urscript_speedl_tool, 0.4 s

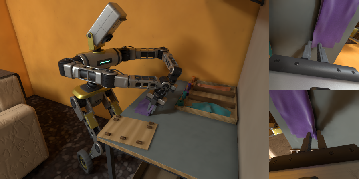R 93 551 842, -30 94 17, 82 34 -45, 18. L 195 551 1028, -30 94 16, -82 -34 45, 18. Base. Camera 1321, 0 44 90, 100 1 0

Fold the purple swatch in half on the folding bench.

speedl(in_tool([0.002, 0.007, -0.035, -0.09, -0.01, 0.00]), a=5) # right
rq_move(214) # right
speedl(in_tool([0.002, -0.001, -0.036, 0.11, 0.00, 0.00]), a=5) # left
rq_move(214) # left
set_base([0.000, 0.000, 0.000])
